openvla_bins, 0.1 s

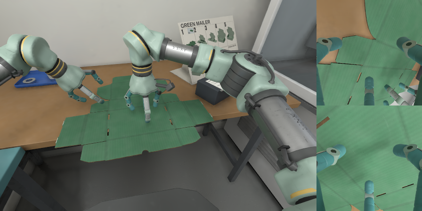R -49 16 553, 0 78 62, -73 42 -53, 84, tips 0 -50 146, 44 25 146, -43 25 146. L -254 -47 600, 37 42 83, 24 -91 35, 95, tips 0 56 147, 48 -28 146, -48 -28 147. Base. Camera 401, 0 -78 -62

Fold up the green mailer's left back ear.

127 128 129 128 128 128 151 128 128 128 128 128 128 128 128 128 128 128 129 128 128 128 171 128 128 128 128 128 128 128 128 128 123 127 127
